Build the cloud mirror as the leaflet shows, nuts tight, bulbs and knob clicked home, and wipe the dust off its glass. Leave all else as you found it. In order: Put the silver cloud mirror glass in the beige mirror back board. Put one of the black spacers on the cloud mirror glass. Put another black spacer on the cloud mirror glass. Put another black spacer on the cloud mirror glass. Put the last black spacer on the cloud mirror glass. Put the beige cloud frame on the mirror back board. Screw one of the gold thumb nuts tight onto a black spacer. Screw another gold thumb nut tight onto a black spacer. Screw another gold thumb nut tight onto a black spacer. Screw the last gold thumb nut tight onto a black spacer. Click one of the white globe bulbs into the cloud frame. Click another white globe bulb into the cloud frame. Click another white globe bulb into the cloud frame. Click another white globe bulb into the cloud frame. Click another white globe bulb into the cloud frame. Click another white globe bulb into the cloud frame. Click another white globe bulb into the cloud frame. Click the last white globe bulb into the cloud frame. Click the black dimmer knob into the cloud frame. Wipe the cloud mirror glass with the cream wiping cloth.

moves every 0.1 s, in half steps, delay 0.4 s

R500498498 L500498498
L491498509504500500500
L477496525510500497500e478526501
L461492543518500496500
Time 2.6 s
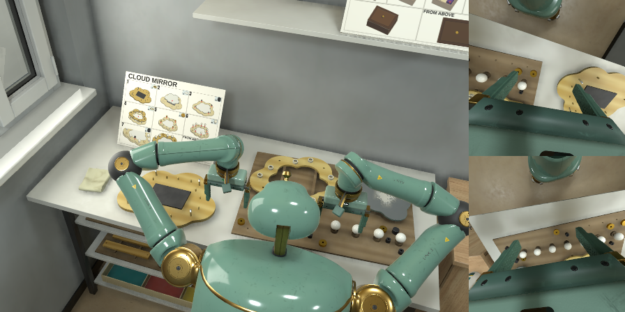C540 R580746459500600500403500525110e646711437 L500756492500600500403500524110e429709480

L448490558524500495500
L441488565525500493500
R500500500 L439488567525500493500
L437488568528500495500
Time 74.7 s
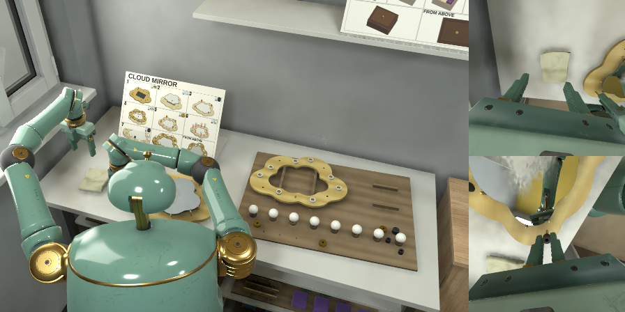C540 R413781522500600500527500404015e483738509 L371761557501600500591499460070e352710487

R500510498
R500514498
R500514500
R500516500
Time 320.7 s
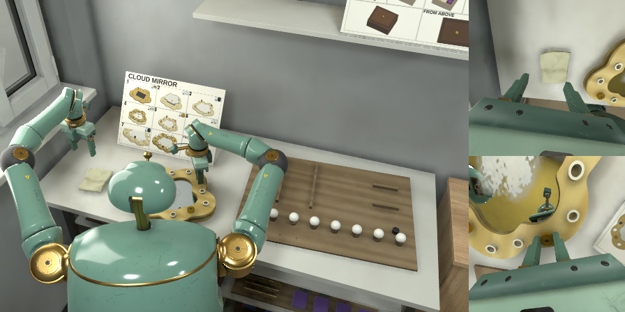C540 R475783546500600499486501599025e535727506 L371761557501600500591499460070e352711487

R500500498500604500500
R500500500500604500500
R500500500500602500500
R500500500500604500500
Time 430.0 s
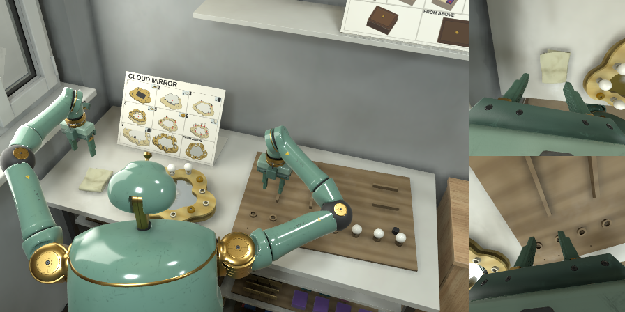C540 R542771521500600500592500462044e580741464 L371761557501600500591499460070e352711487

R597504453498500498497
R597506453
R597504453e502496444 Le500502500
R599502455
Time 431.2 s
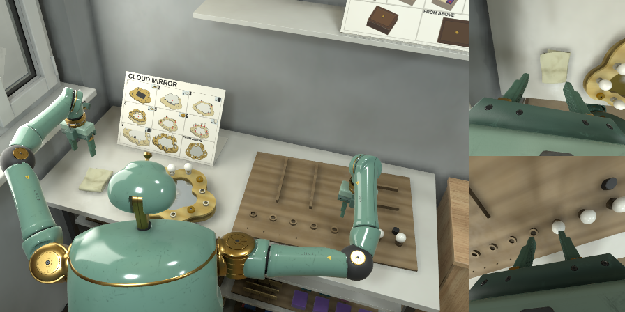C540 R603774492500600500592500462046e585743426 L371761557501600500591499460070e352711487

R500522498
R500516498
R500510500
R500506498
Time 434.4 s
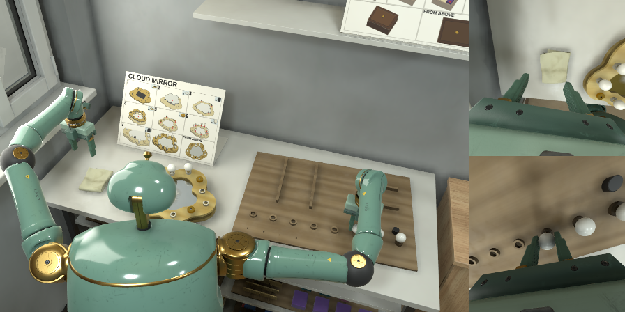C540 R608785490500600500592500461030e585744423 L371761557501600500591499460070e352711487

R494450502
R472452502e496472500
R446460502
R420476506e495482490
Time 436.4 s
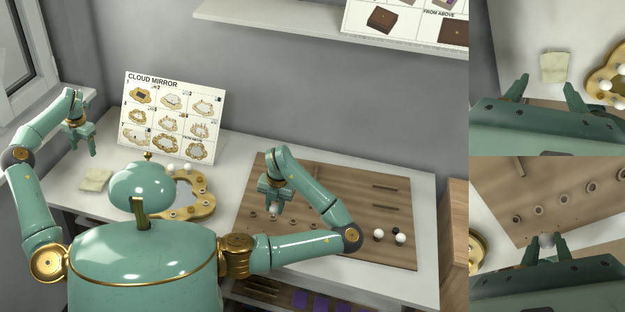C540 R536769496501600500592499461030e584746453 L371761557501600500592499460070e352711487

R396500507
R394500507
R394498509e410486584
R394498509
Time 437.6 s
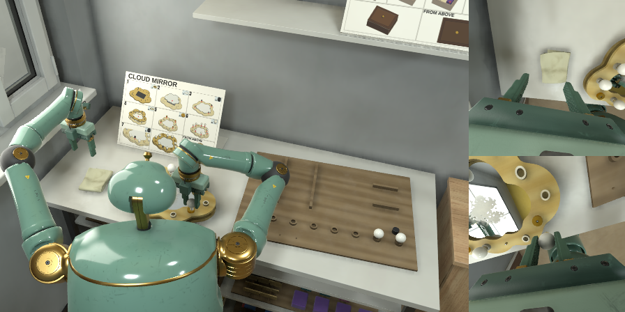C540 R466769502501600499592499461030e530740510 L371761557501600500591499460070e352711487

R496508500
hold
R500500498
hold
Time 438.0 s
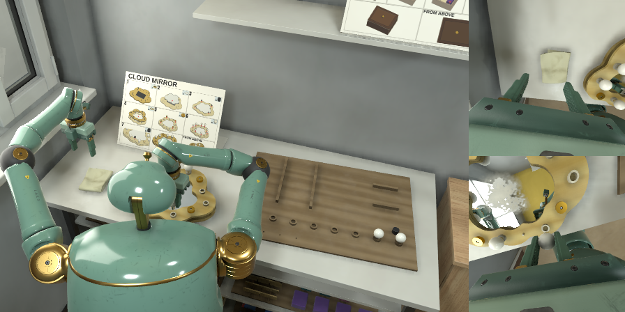C540 R455771503500600499592499461030e522740512 L371761557501600500591499460070e352711487

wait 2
R502504500
R502510500
R502514500
R502516500
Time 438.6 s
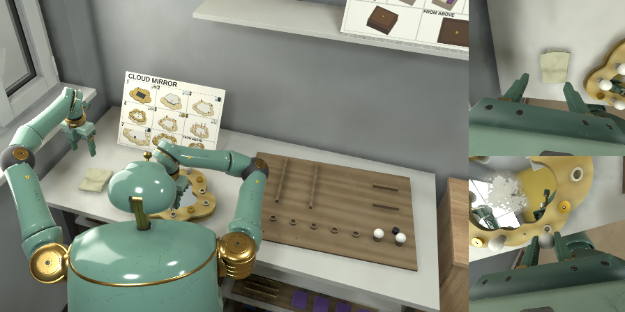C540 R455772503500600500592500461030e522741512 L371761557501600500591499460070e352711487

R500516500
R500512498
R500510498
R502508498
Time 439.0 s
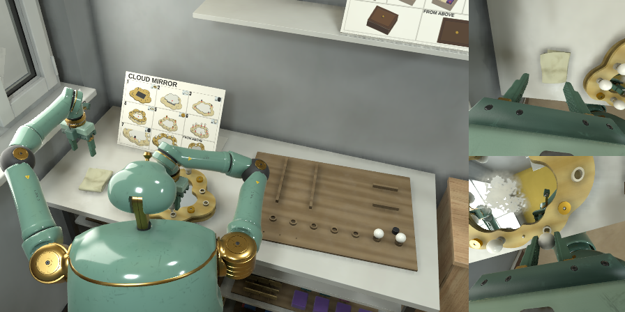C540 R455774503500600500592500461030e522743513 L371761557501600500591499460070e352711487

R500508498
R500506500
hold
R500500498
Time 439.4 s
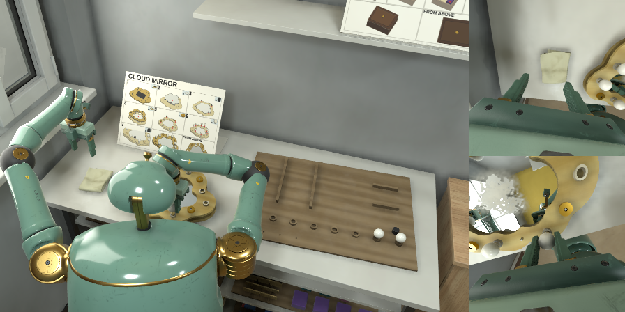C540 R455777503500600500592500461030e523745513 L371761557501600500591499460070e352711487

R500500498
hold
hold
R500502498
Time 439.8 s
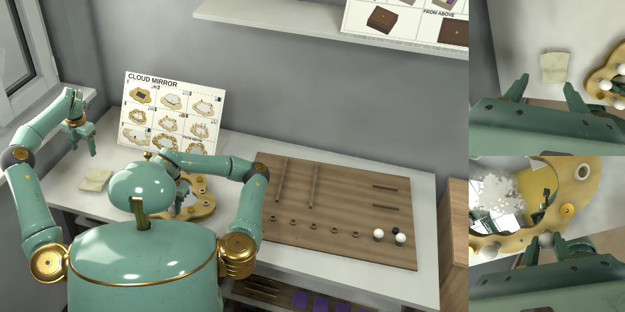C540 R455779503500600500592500461030e523746513 L371761557501600500591499460070e352711487

R500506498
R500508498
R500508498
R500508498
R500510498
hold
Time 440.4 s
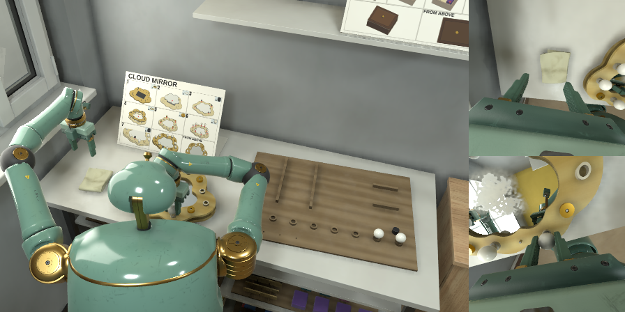C540 R455780503500600500592500461030e523747513 L371761557501600500591499460070e352711487

hold
hold
R500506498
R500502498
R500498498500498500500
R500496498
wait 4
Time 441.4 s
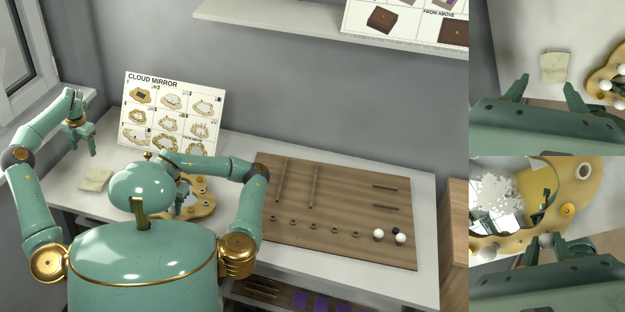C540 R455780503500600500592500461030e523747513 L371761557501600500591499460070e352711487

hold
R500498498500500500514
R500498498500500500512
R500500498
R500498498
R500492500
R500482500
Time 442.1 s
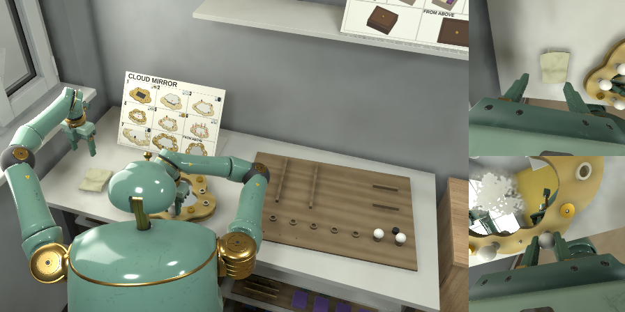C540 R455780503500600500592500462042e523746513 L371761557501600500591499460070e352711487

R500474498
R502466498
R506460498
R516458497
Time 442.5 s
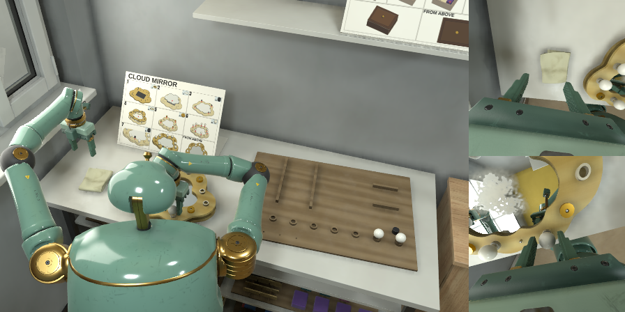C540 R455779503500600500592500462042e523746513 L371761557501600500591499460070e352711487

R552474494500502500500
R588492490500502500504
R605500489
R605502489500500498497
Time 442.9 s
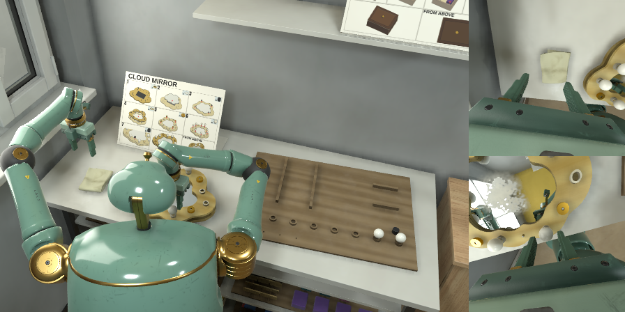C540 R456771503500600500592500462042e523741512 L371761557501600500591499460070e352711487

R605502487
R605502487
R605502489
R605502489
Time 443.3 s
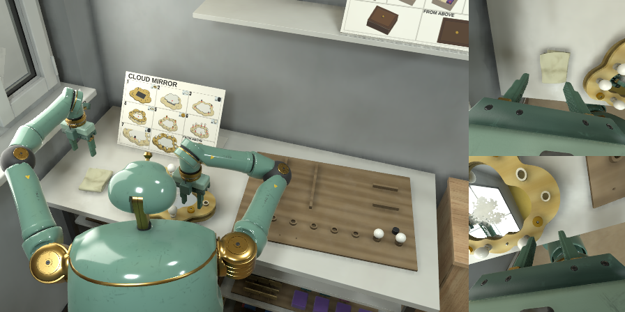C540 R475769501500600500592500461046e539739507 L372761557501600500591499460070e352711487

R607502487
R607502487500502500504
R607502487
R607502487500502498497
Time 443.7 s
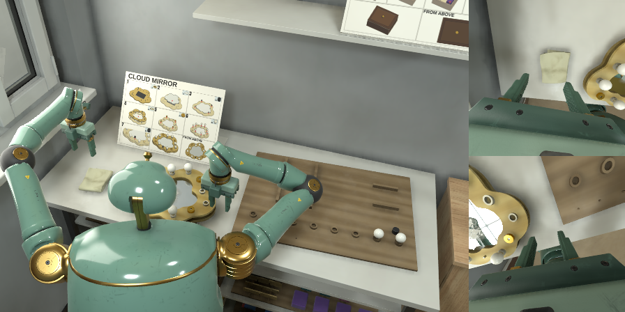C540 R497770499500600500592500461043e561740492 L371761557501600500591499460070e352711487

R607502489
R607502489
R607502489
R607504489
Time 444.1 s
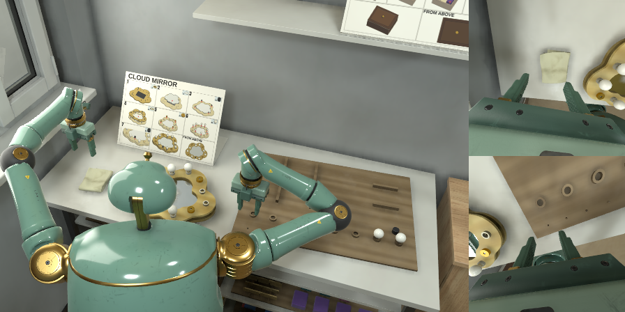C540 R521770496499600500592501460047e579742467 L371761557501600500591499460070e352711487

R607504489
R607502489500500498505e499492428
R607502489e495478432
R607502489
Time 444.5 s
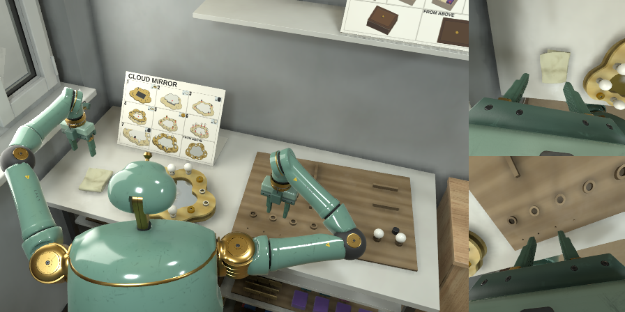C540 R544771494499600500592501460044e585745445 L371761557501600500591499460070e352711487

R607502489500502496497e493474454
R607502489
R607500487
R605502489
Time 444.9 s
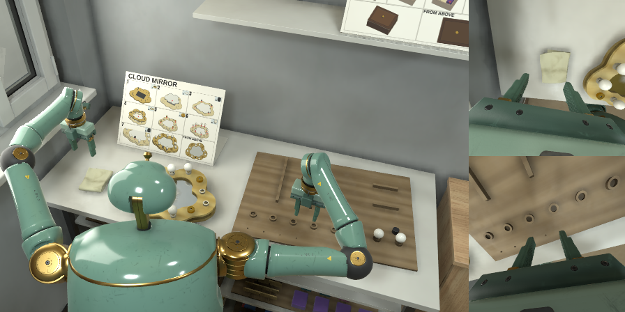C540 R567771492499600500591501460049e585744428 L371761557501600500591499460070e352711487

R606502491e498492502
R607502489
R607502489500502498500
R605504489
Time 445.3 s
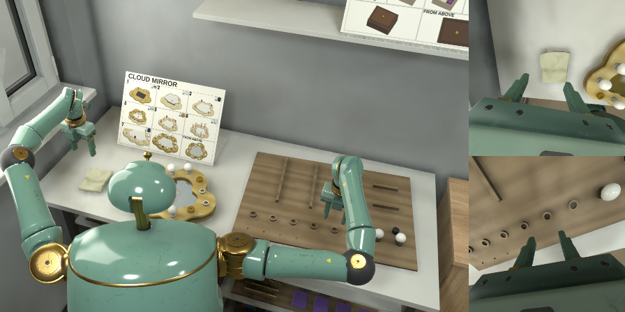C540 R593772489499600500591500459046e584738420 L371761557501600500592499460070e352711487

R590514490
R566526491e506512522
R538534495
R514538499
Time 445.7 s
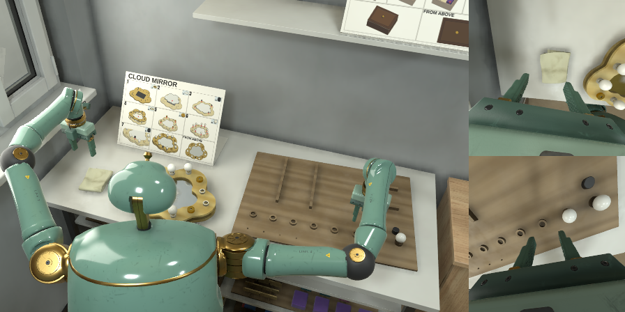C540 R613772487499600500591501458046e584737423 L371761557501600500591499460070e352711487

R504536500
R500528500
R500522498
R500516498
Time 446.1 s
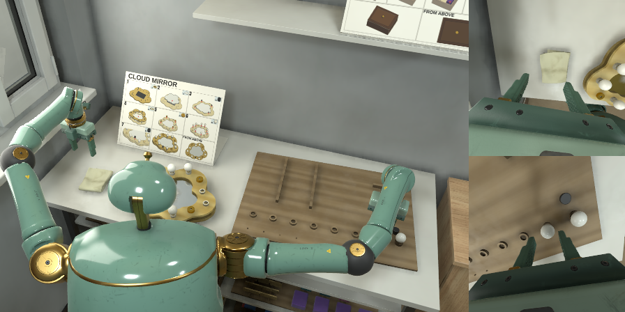C540 R624778486499600500591500458046e585738427 L371760557501600500591499460070e352711487

R500510498
R500506498
hold
hold
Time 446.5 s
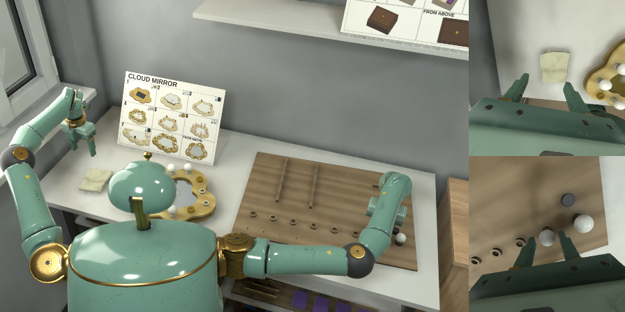C540 R625785486500600500591500458046e585740426 L371761557501600500591499460070e352711487

hold
R502498500500500500493
R504498502500500500488
R502500502
hold
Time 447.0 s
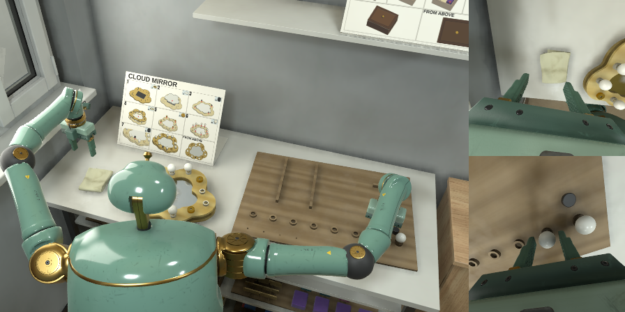C540 R625786486500600500591500458046e585740426 L371761557501600500591499460070e352711487

hold
R500498498500500500490
hold
hold
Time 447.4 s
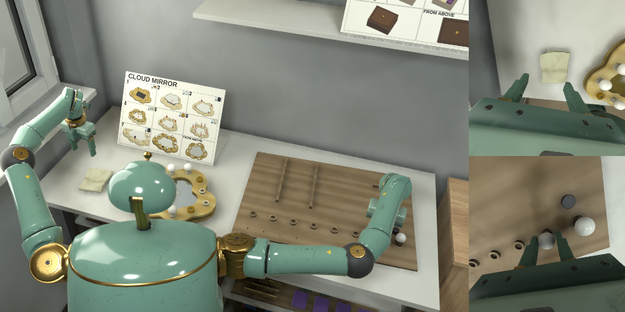C540 R625786486500600500591500458034e585740427 L371761557501600500591499460070e352711487

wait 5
R500494500
R500490500
R500486498
R500480498
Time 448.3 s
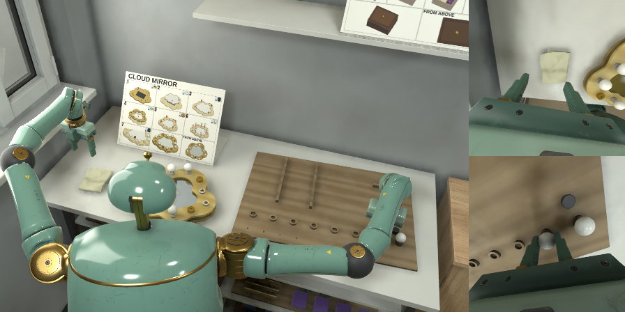C540 R625786486500600499591500458030e585740427 L371761557501600500591499460070e352711487

R500470500
R498464500
R498456500
R496450500
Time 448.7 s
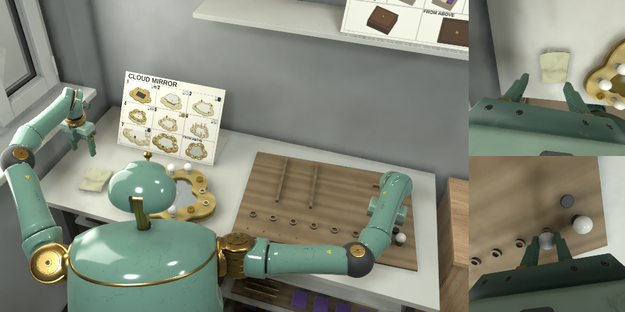C540 R625784486500600499591500458030e585740427 L371761557501600500591499460070e352711487

R474452508
R447462516
R425478521
R410492526
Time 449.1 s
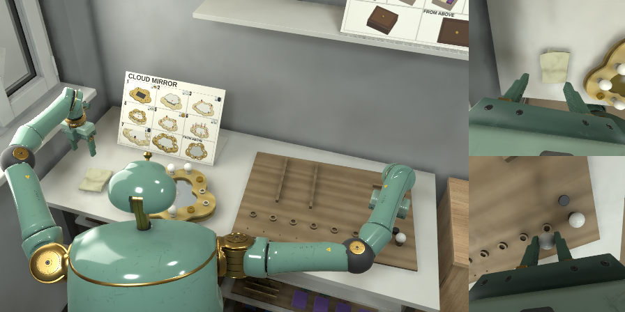C540 R625775486500600500591500458030e584737428 L371761557501600500591499460070e352711487

R404500527
R400500527e502516504
R400500529
R400500529
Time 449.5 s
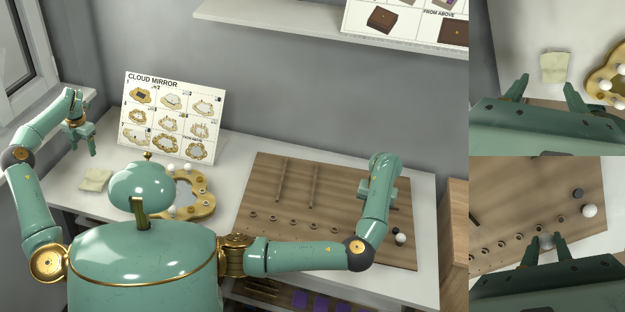C540 R612768490501600499591499458030e584735427 L371761557501600500591499460070e352711487

R400500529
R400500529
R400500529
R400500527
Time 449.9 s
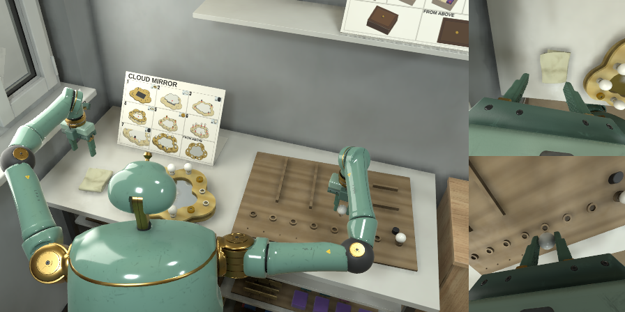C540 R591768497501600499591499458030e584737428 L371761557501600500591499460070e352711487

R400500527
R400500531
R400500531e486530589
R402498531
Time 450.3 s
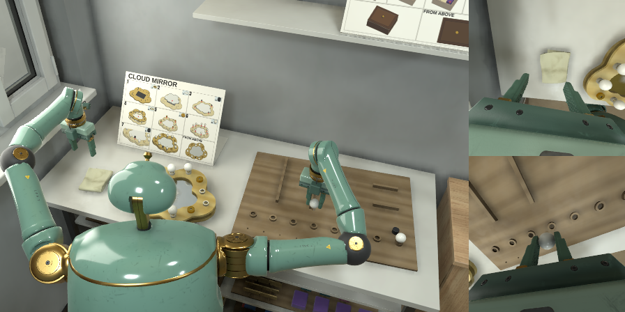C540 R569768503501600500591499458030e585740437 L371761557501600500591499460070e352711487

R402494529e474500584
R402498529
R402498531e461492581
R400500529e455486577
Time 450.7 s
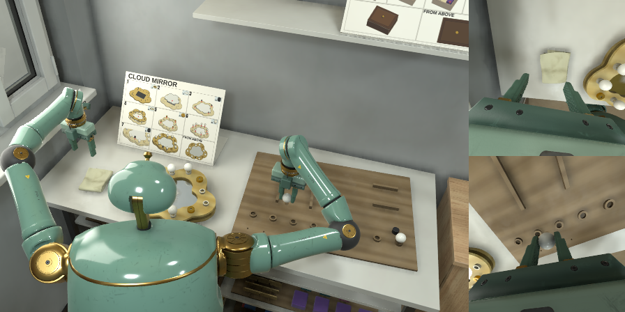C540 R548769510501600499591499458030e583748454 L372761557501600500591499460070e352711487

R402500529e451486574
R402500529e447486572
R402500531e441480568
R402498531e436476563
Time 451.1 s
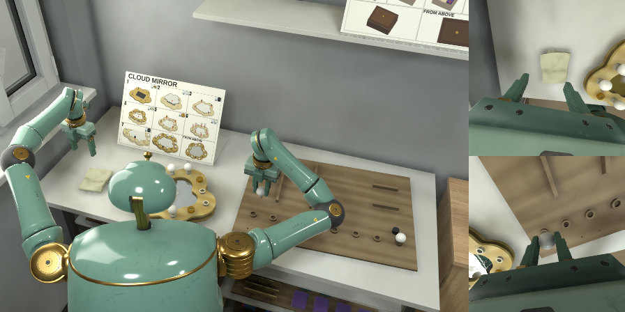C540 R526768517501600499591499458030e576747473 L371761557501600500591499460070e352711487

R402496529e434472559
R402498527
R408500528
R418500526
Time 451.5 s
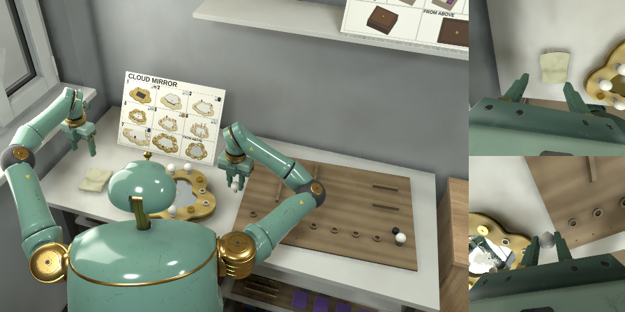C540 R505769523501600499591499458030e564743489 L371761557501600500591499460070e352711487

R443506516
R468516508
R488516505
R498508502
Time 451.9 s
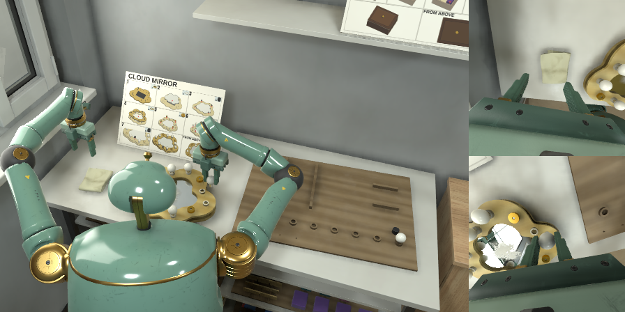C540 R484769529501600499591499458030e548738502 L371761557501600500591499460070e352711487

hold
R500500498
hold
hold
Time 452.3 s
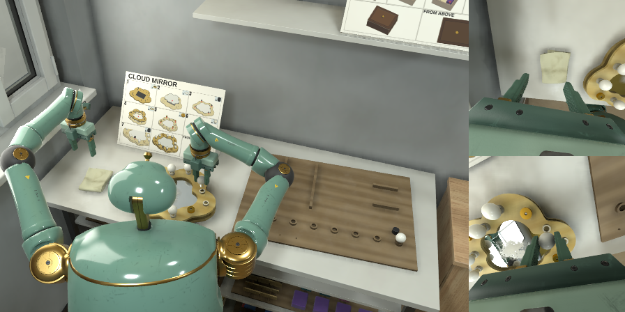C540 R478771531500600499591499458030e541740506 L371761557501600500591499460070e352711487

hold
R502504500
R502510502
R502514502
R500516500
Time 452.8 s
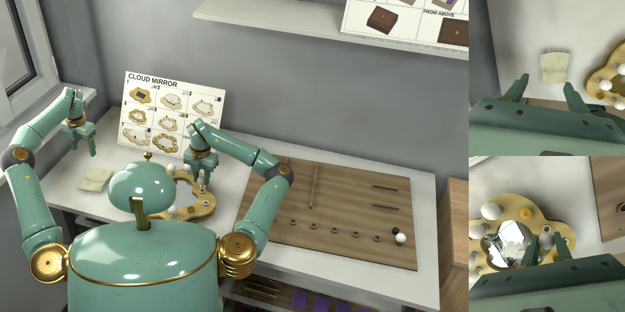C540 R478772531500600499591500458030e541740506 L371761557501600500591499460070e352711487

R500514498
R500512498
R500510498
R500508498
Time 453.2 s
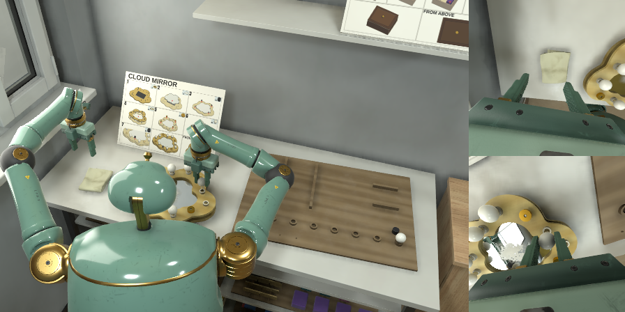C540 R478774532500600499591500458030e541742506 L371761557501600500591499460070e352711487

R502506498
R502506498
hold
R500500498
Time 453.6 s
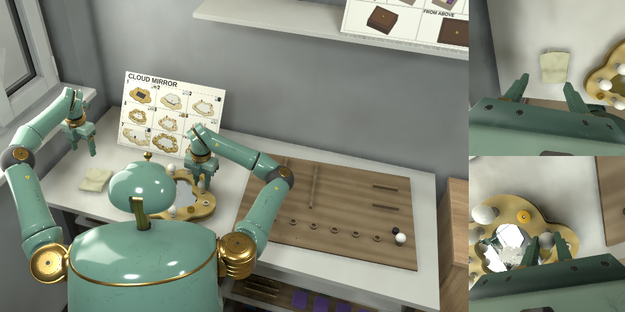C540 R478777532500600499591500458030e542744506 L371761557501600500591499460070e352711487

hold
hold
R500502498
R500506498
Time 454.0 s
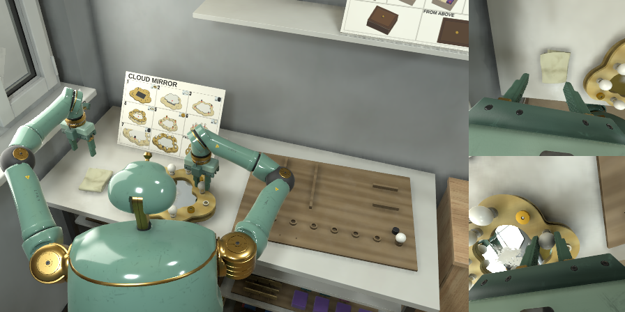C540 R478778532500600499591500458030e542745506 L371761557501600500591499460070e352711487

R500508500
R502508500
R502508498
R502510498
hold
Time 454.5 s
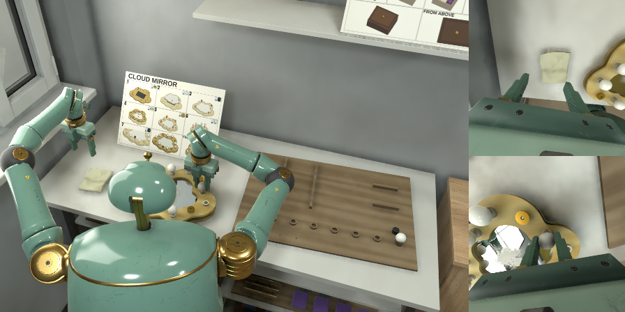C540 R478779532500600500591500458030e542745506 L371761557501600500591499460070e352711487

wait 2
R500506498
R500502498
R502500498
R502498498
R502496498
hold
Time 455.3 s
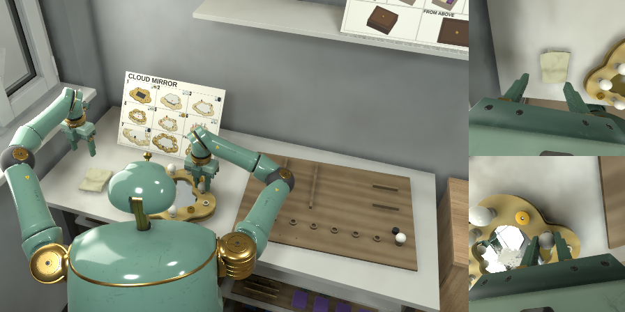C540 R478779532500600500591500458030e542746506 L371761557501600500591499460070e352711487

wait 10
R502494498
hold
hold
R502496498500500500515
R502498498500500500512
hold
hold
R498492500
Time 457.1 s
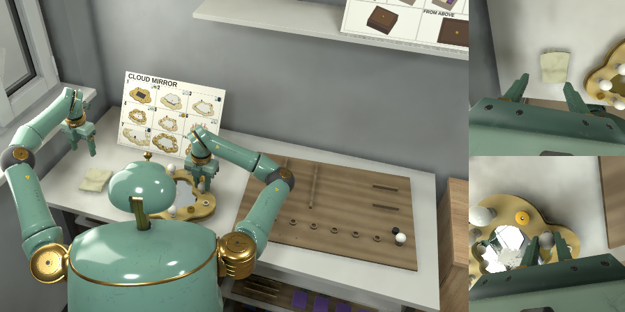C540 R478779532500600500591500458030e542745506 L371761557501600500591499460070e352711487

R498482498
R500472498
R502466498
R506460498
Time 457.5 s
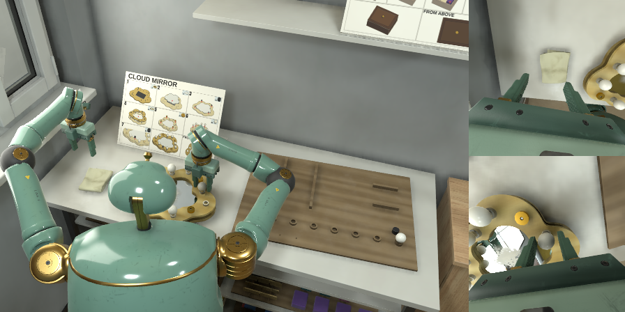C540 R478779532500600499591500458042e543745506 L371761557501600500591499460070e352711487

R516458495
R549472483
R582490472500500498504
R598498471
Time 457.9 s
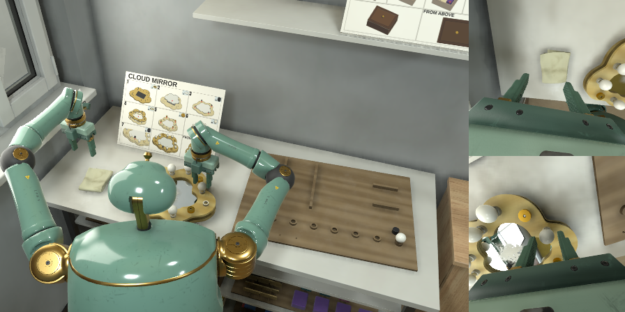C540 R478773532500600499591500458042e542740506 L371761557501600500591499460070e352711487

R602500469500502500497
R602502469
R602504467
R602504467
